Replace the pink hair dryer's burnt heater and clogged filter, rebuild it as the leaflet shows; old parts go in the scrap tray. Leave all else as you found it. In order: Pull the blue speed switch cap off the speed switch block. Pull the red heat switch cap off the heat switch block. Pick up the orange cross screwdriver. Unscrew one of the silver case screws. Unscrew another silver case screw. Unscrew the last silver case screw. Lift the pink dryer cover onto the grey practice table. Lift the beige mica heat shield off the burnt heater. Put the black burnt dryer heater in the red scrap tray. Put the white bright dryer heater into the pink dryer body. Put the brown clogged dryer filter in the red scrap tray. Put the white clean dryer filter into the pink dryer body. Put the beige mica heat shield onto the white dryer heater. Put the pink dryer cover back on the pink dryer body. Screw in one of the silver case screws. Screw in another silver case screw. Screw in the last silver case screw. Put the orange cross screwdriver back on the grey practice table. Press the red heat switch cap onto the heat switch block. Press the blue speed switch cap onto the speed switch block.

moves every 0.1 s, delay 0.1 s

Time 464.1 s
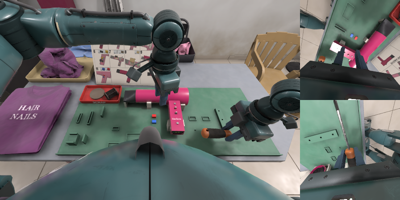C552 R567612294482598501499500400026e633543246 L506586319500600501451499587032e432528314 E500552

R501519491 L496517507500462500500e498503500
R500509496 L497517507500462500500
L497517506500461500500
L496517506500461500500
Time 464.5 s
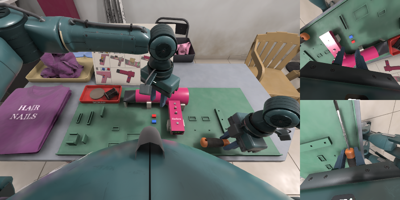C552 R567618292483598501499501400026e633543245 L505592321499600500415499553032e431531314 E500552

L496517506500464500500
L497519505500469500500
L498525504500478500500e501511501
L498536505500490500500e501516500
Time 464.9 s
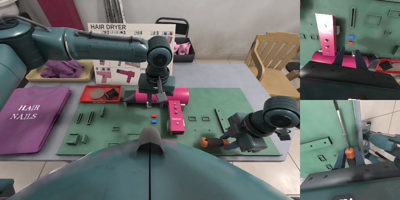C552 R567618292483598501499500400026e633543246 L504600323499600500400499505032e431536314 E500552

L498540504e502518500
L499535502
L500523502
L500510501
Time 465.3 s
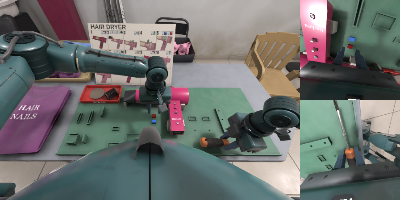C552 R567617292483598501499500400026e633543245 L503616325499600500400499501032e432542314 E500552

hold
hold
hold
hold
R500507500501500501500 L500506499501500500500
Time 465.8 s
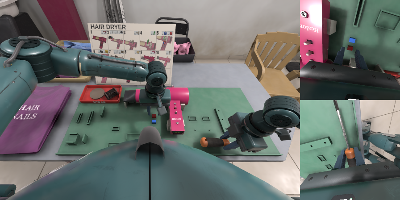C552 R567618292482598501499501400026e633543245 L503617325499600501400499501032e432543314 E500552

R501513500 L500512499
R501514500500500501500 L500515499
R500510500 L500513500
R499506500 L500508499
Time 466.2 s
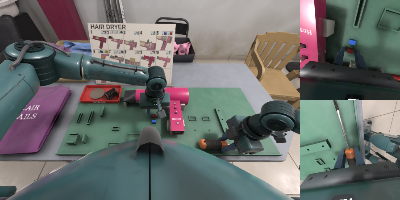C552 R567623292481598501499501400026e633545246 L503623325499600501400499501032e433546313 E500552

hold
R500501500
L500500500500499500468
hold
hold
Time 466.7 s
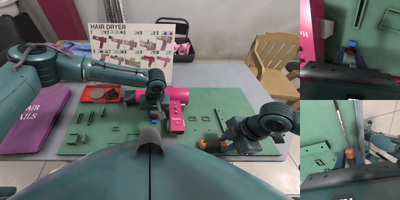C552 R567623292481598501499501400026e633545246 L503623325499600501400499500028e433546314 E500552

hold
hold
hold
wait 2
R500501500500500500513 L500488501
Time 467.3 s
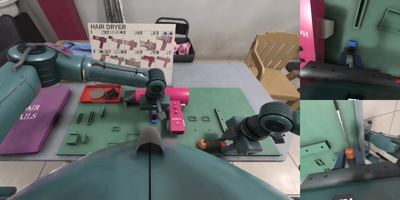C552 R567623292481598501499501400026e633545246 L503623325499600501400499500017e433546314 E500552

R500499500 L500477501
R500487500 L500470500
R499473501500500501500 L500469500
R494469506500501505500 L500467500e498479501
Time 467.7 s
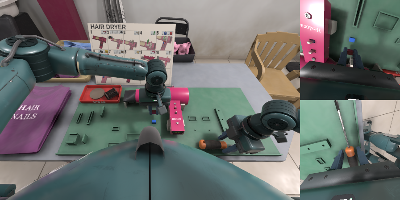C552 R567615292480598501499501400039e633543245 L503610325500600501400500500017e431541314 E500552

R488473511499501510460 L502468500
R482478515499502515500 L511472500
R477482516500504519500 L521478500
R471487515502505521500 L535487501
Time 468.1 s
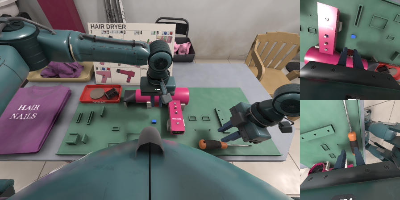C552 R559606299458591502495500400013e633541244 L509598325499600501400499500017e434534314 E500552

R465490513503507522500 L544496501
R462492512504507522500 L540502500
R462492511504507522500e499504507 L528505500
R462492511504507522500 L514504500
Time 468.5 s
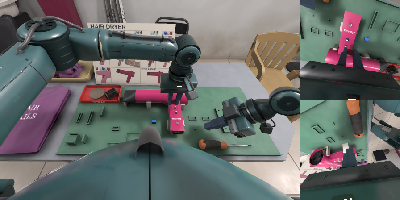C552 R542602304432572512484502401000e633543246 L524599325499600501400499500017e450535314 E500552

R462491512504507523500
R465494510504507523500
R469497509504507520500
R480503506502505512500
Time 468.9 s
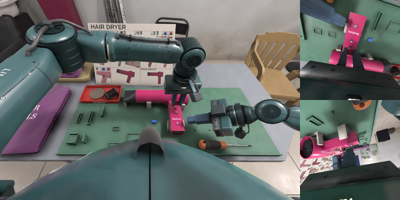C552 R528600308415547523474501403000e631549250 L524599325499600501400499500017e451536314 E500552

R491509502
R497513500500500501500
R499513499
R500508500
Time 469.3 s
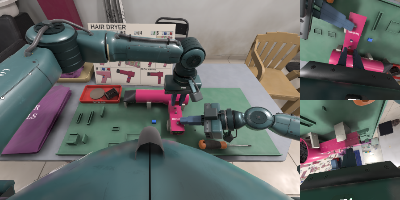C552 R527605309414545524474501404000e630554252 L524599325499600501400499500017e451536314 E500552

hold
hold
hold
hold
L501506500499501500500
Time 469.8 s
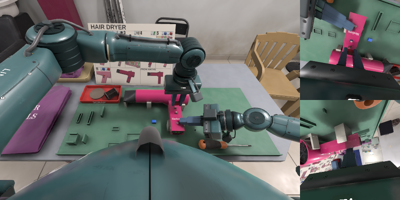C552 R527605309414545524474501404000e630554252 L524600325499600501400499500017e451536314 E500552

L501512500499502500500
L501513500
L501509500
L500507500
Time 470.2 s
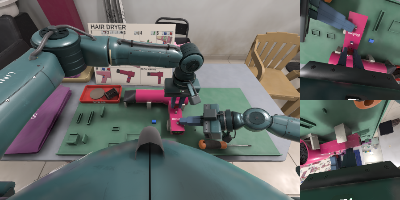C552 R527605309414545524474501404000e630554252 L525604325499600501400499502017e452538314 E500552

L500507500
L500507501e502500500
L500507500
L500509500
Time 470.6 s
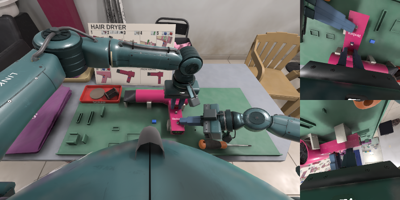C552 R527604309414545524474501404000e630554253 L525606325499600501400499502017e452538314 E500552

L500511500
hold
hold
hold
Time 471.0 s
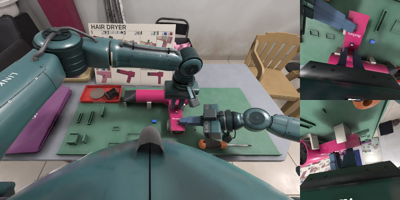C552 R527604309414545524474501404000e630554253 L525606325499600501400499502017e452539314 E500552

L500507500
L500504501
L500501501
L500499501
L500498501
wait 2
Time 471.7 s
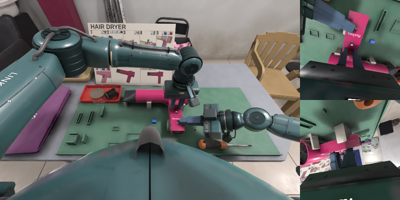C552 R527604309414545524474501404000e630554252 L525606325499600500400499502017e452539314 E500552

L500498500500500500514
hold
hold
hold
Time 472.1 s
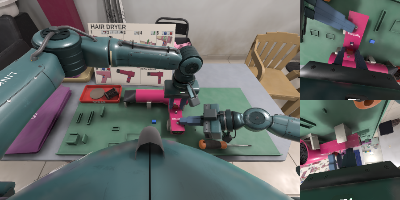C552 R527604309414545524474501404000e630554252 L525605325499600500400499502031e452538314 E500552

L500495500
L499484500
L490480497
L474487492
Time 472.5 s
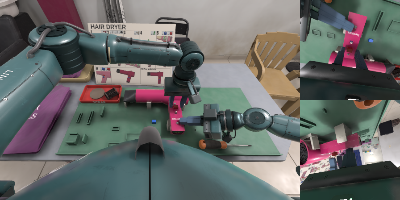C552 R527604309414545524474501404000e630554252 L523600324499600501400499502031e450536314 E500552

L461497488e460492501
L455505485
L462517486
L476534491
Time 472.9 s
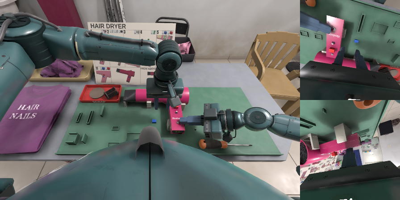C552 R527604309414545524474501404000e631553252 L505603318500600501400500502031e433534314 E500552

L489541496500499501500
L496536498
L499523499501499500500
L499510500
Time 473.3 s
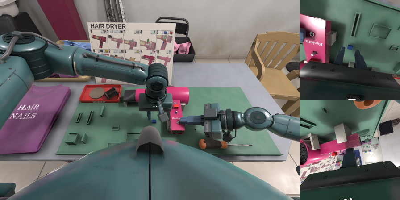C552 R527604309414545524474501404000e630553252 L503615317499600501400499500031e431542314 E500552

hold
hold
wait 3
L501507501499500500500
L501514502
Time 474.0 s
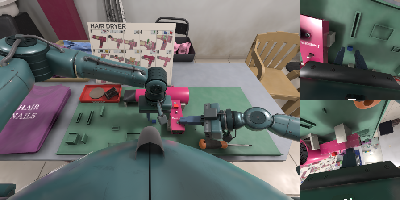C552 R527604309414545524474501404000e630553252 L503616318499600502400499500031e431543314 E500552

L500516501499500500500
L500514501e504503500
L500509500e503501500
hold
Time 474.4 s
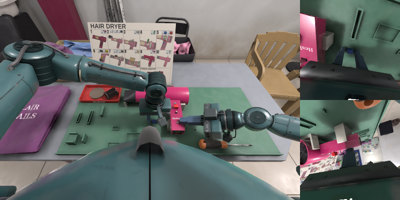C552 R527604309414545524474501404000e630554252 L503623318499600500400499500031e432545314 E500552

hold
L500500501500500500468
hold
hold
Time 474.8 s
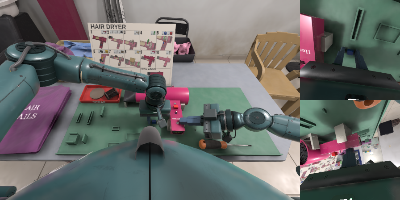C552 R527604309414545524474501404000e630554252 L503623318499600500400499500023e432546314 E500552

hold
hold
hold
L500488500
L500476500
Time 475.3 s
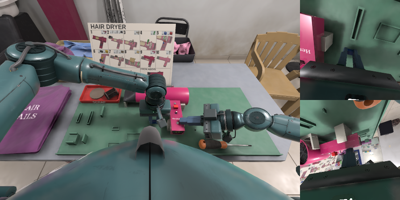C552 R527604309414545524474501404000e630554252 L503623318499600500400499500017e432545314 E500552

L500470500
L500469500
L500468501
L502469501
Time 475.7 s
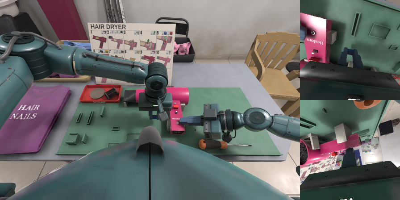C552 R527604309414545524474501404000e630554252 L503609318499600501400499500017e430538314 E500552

L511472501
L522477501e520485502
L535486503500501501500
L544496503
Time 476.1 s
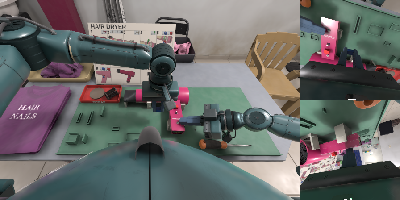C552 R527604309414545524474501404000e630554252 L512598319499600500400499501017e439532315 E500552

L540502502500501500500
L528504501
L514504501
L505502501
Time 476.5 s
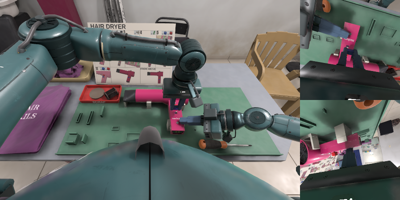C552 R527604309414545524474501404000e630554252 L524599319498600500400498501017e451534314 E500552

hold
hold
hold
L500507500500501499500
L500513500
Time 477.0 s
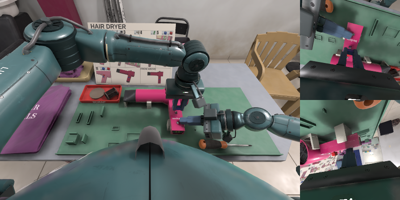C552 R527604309414545524474501404000e630554252 L525599319499600501400499502017e451535314 E500552

L499513501
L500509501
L500508500
L500507500
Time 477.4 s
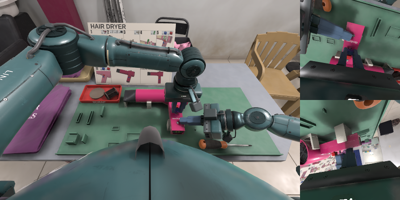C552 R527604309414545524474501404000e630554252 L525604319500600500400500502017e451538314 E500552

L500507500
L500506500
L500508500
L500510500
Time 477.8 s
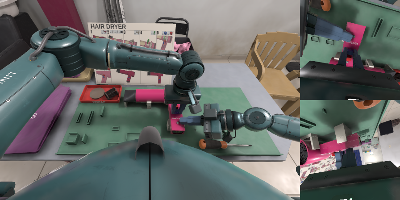C552 R527604309414545524474501404000e630554252 L525606320500600501400500502017e451539314 E500552

hold
L500509500500500500500
hold
hold
L500503500
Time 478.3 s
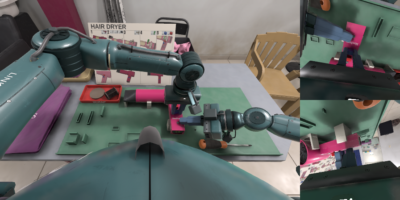C552 R527604309414545524474501404000e631554252 L525606320500600501400500502017e452539314 E500552

L500499500
L500498500e500495500
hold
hold
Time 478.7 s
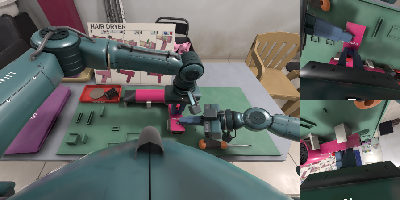C552 R527605309414545524474501404000e630554252 L524606319500600501400500502017e451538314 E500552

hold
hold
L500498500500500500514
hold
hold
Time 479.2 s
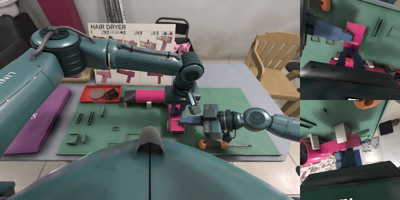C552 R527605309414545524474501404000e630554252 L525606319500600501400500502031e451538314 E500552

hold
L500499500
L500489500
R502502499 L500478500500500500540
